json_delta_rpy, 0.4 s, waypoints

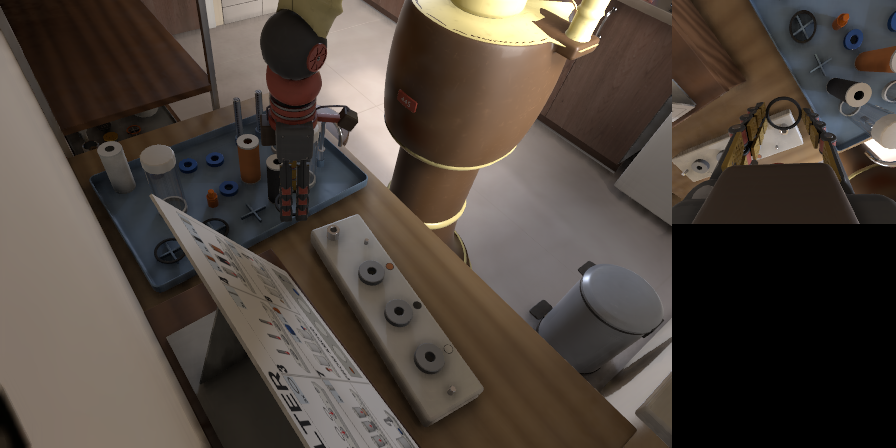R 592 138 154, 0 -1 -100, -46 -89 1, 58. Base. Camera 873 583 720, -42 -48 -77, -81 58 8

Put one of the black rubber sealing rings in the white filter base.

{"arm": {"position": {"x": -26.0, "y": 152.3, "z": -26.3}, "rotation": {"roll": 0.5, "pitch": 0.2, "yaw": 11.2}, "grip": 0.38}, "base": {"forward": 0.2, "left": 0.0, "turn_left": 0.0}}
